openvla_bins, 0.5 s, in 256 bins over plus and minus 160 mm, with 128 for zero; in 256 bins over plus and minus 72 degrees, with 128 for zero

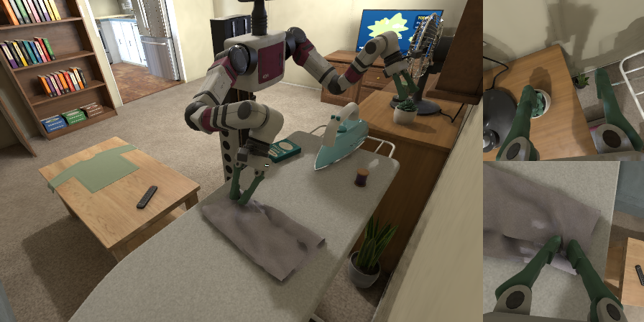R -6 94 675, -34 93 11, -75 -34 57, 13. L 630 -257 974, 44 90 3, -74 38 -56, 100. Camera 1367, -6 -82 -57

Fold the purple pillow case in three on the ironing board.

130 116 123 128 127 128 50 128 128 128 128 128 128 255
